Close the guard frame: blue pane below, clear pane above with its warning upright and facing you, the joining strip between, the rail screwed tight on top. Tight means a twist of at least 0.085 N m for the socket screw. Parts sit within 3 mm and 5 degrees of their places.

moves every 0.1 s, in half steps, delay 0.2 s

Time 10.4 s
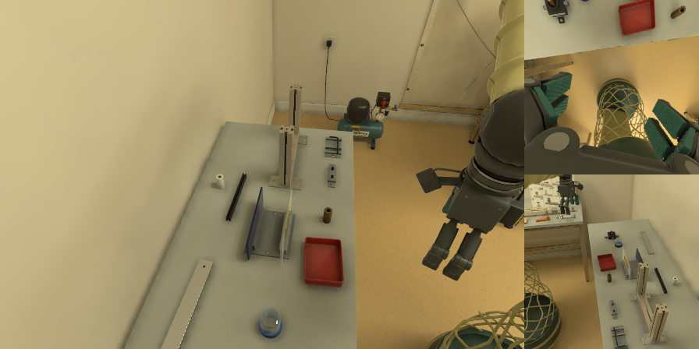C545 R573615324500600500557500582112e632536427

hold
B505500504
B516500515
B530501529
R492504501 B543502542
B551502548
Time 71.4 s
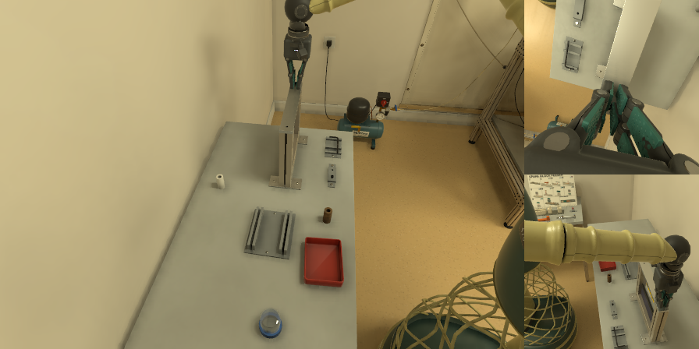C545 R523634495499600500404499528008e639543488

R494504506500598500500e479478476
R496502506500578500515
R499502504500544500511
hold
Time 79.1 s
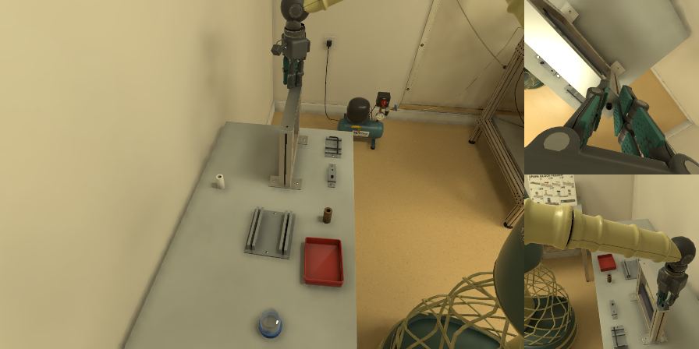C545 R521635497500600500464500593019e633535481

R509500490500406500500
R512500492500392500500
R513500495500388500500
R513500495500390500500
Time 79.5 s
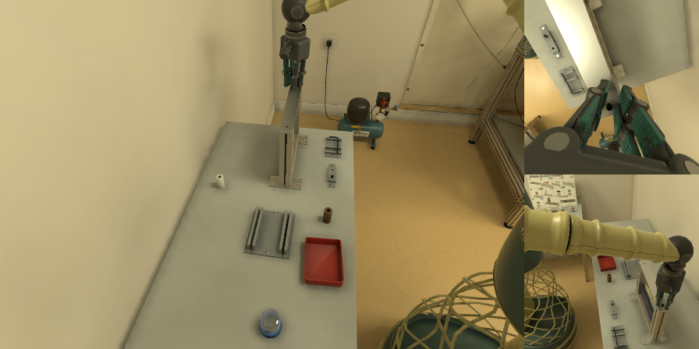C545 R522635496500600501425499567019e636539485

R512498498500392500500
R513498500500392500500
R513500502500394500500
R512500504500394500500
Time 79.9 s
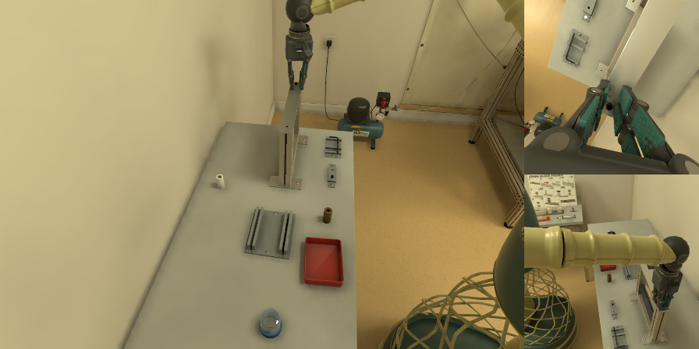C545 R524635495499600500400499491019e641546491

R508500506502396499500
R507500508502396499500
R505500509500396500500
R503500509500396500500
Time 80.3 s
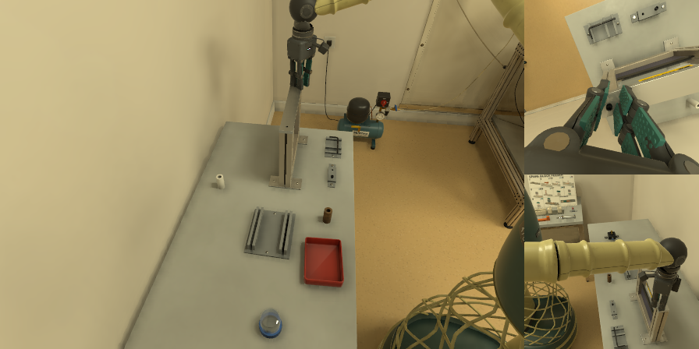C545 R527635496499600500436500423019e645552495

R501500510500396500500
R498500511500396500500
R495500510500396500500
R493498509502396499500
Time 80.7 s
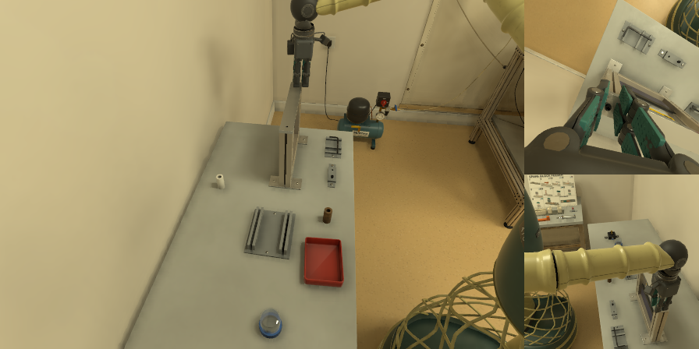C545 R528635498499600500508500400019e647558498

R490498508502398499500
R489500506500396500500
R489500506500396500500
R489500504500396500500
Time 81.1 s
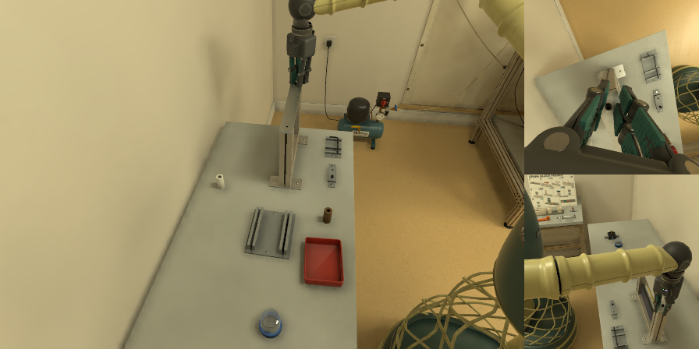C545 R526635501500600500575500434019e646562499

R487498498502396499500
R485498495502396499500
R487498494500396500500
R489498493500402500500
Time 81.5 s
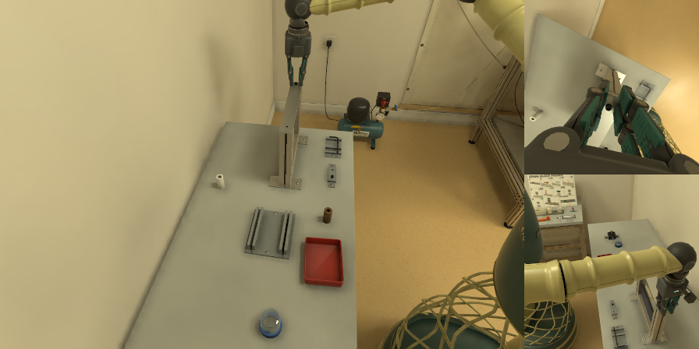C545 R524635502500600500600500506019e643565500

R492498494500414500500
R494498494500440500500
R499500496500472500500
hold
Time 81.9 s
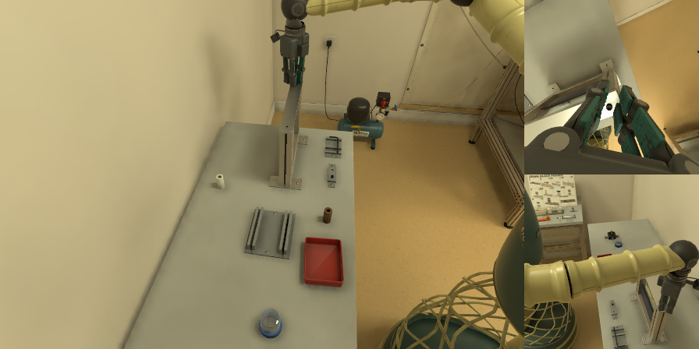C545 R521635501500600500572500570019e641567500

hold
R499498498
R499498498500500500481
hold
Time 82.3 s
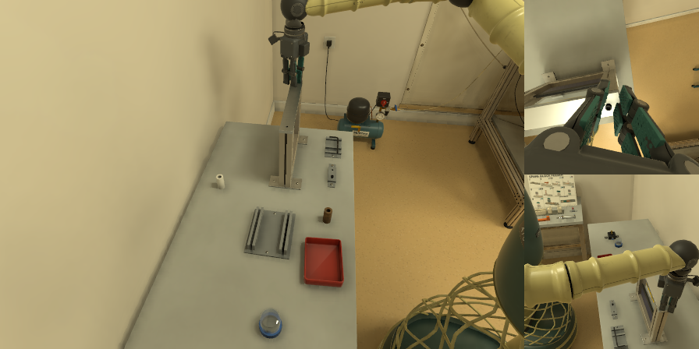C545 R521635501500600500562500578019e641567500

hold
hold
R502500499500516500500
R504500501500546500500
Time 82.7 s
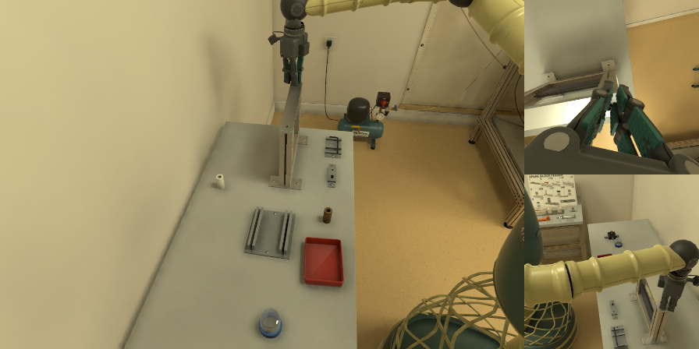C545 R521635501500600500562500578008e641567500

R508500504500574500500
R511500502500592500500e509496501
R513500500502602499500
R515500499499604498500
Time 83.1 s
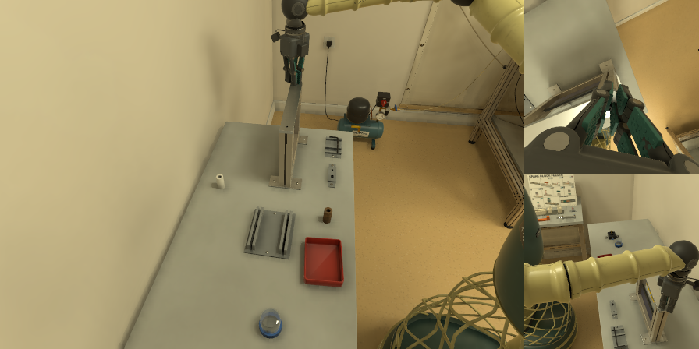C545 R522635502500600500583500556008e642566500

R513500495499604498500
R514498493500602500500
R513498489500602500500
R511498488497602499500
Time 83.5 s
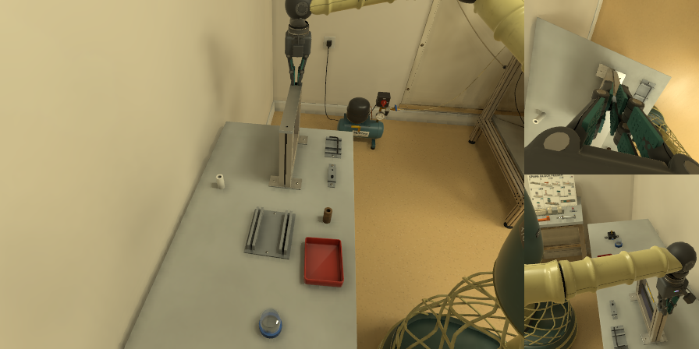C545 R525635502500600500598500483008e644564500

R508496487497604499500
R505496485500604500500
R504496486500602500500
R504496486498600501500
